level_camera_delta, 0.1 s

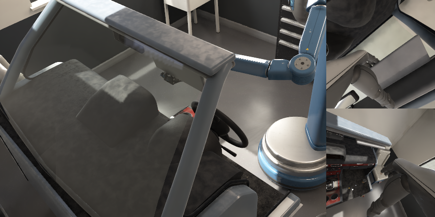R -51 741 2043, 0 100 0, -100 0 6, 136, tips 21 -15 175, 30 148 177, 6 149 178, -18 150 173, -40 147 146. L -59 936 1370, -45 -80 -40, 59 -60 54, 136, tips 21 16 175, 30 -154 175, 6 -149 178, -18 -150 173, -40 -147 146. Camera 2513, -9 66 75, 99 13 0

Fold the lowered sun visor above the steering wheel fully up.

R501499500500500500500 L529481525499500501500t500500500i500505502m500500500l500500500
